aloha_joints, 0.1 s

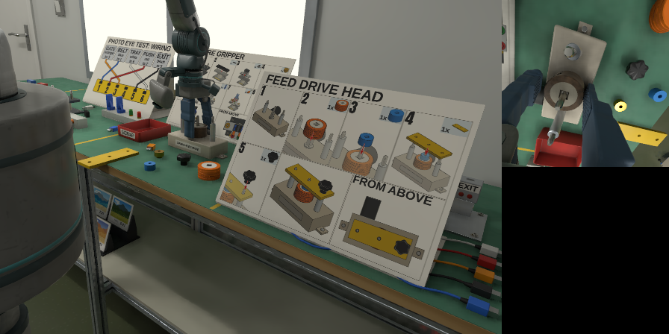R joints -7 53 101 0 26 -83, 577 71 58, 0 0 -100, -100 0 0, 68. Torso joints 306. Base. Camera -149 -643 364, 77 53 -37, 59 -81 6
[-0.129, 0.920, 1.762, 0.003, 0.459, -1.446, 0.75, 0.306, 0.000, 0.000, 0.000]

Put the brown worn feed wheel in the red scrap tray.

[-0.131, 0.923, 1.760, -0.005, 0.459, -1.437, 0.71, 0.306, 0.000, 0.000, 0.000]
